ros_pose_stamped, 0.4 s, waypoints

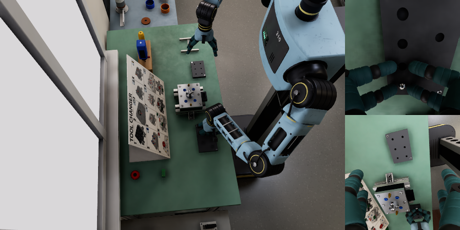R 301 -234 1030, 3 13 -99, -98 20 0, 112, tips 19 -66 131, 19 66 131, -19 66 131, -19 -66 131. L 291 115 844, 0 0 -100, 100 1 0, 13, tips 19 15 109, 19 -15 109, -19 -15 109, -19 14 110. Base. Camera 482 577 2106, -1 -41 -91, -100 8 -2
right_pose: {position: {x: 0.3007, y: -0.2341, z: 1.0302}, orientation: {x: -0.631, y: 0.773, z: 0.042, w: 0.054}}
right_gripper: {position: 0.1117}
right_thumb: {thumb_x: 0.0187, thumb_y: -0.0661, thumb_z: 0.1313}
right_index: {index_x: 0.0186, index_y: 0.0660, index_z: 0.1313}
right_middle: {middle_x: -0.0186, middle_y: 0.0662, middle_z: 0.1309}
right_ring: {ring_x: -0.0186, ring_y: -0.0660, ring_z: 0.1315}
left_pose: {position: {x: 0.2905, y: 0.1146, z: 0.8444}, orientation: {x: -0.704, y: -0.710, z: -0.001, w: 0.001}}
left_gripper: {position: 0.0133}
left_thumb: {thumb_x: 0.0186, thumb_y: 0.0148, thumb_z: 0.1095}
left_index: {index_x: 0.0186, index_y: -0.0147, index_z: 0.1093}
left_middle: {middle_x: -0.0186, middle_y: -0.0149, middle_z: 0.1092}
left_ring: {ring_x: -0.0186, ring_y: 0.0141, ring_z: 0.1095}
base: {forward: 0.0000, left: 0.0000, turn_left: 0.000}

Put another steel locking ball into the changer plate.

right_pose: {position: {x: 0.3006, y: -0.2341, z: 1.0302}, orientation: {x: -0.631, y: 0.773, z: 0.042, w: 0.054}}
right_thumb: {thumb_x: 0.0187, thumb_y: -0.0665, thumb_z: 0.1313}
right_index: {index_x: 0.0186, index_y: 0.0663, index_z: 0.1312}
right_middle: {middle_x: -0.0186, middle_y: 0.0657, middle_z: 0.1314}
right_ring: {ring_x: -0.0186, ring_y: -0.0663, ring_z: 0.1314}
left_pose: {position: {x: 0.2899, y: 0.1119, z: 0.8419}, orientation: {x: -0.704, y: -0.710, z: -0.001, w: 0.001}}
left_thumb: {thumb_x: 0.0186, thumb_y: 0.0144, thumb_z: 0.1094}
left_index: {index_x: 0.0186, index_y: -0.0139, index_z: 0.1091}
left_middle: {middle_x: -0.0186, middle_y: -0.0150, middle_z: 0.1091}
left_ring: {ring_x: -0.0186, ring_y: 0.0136, ring_z: 0.1093}
base: {forward: 0.0000, left: -0.0001, turn_left: 0.000}
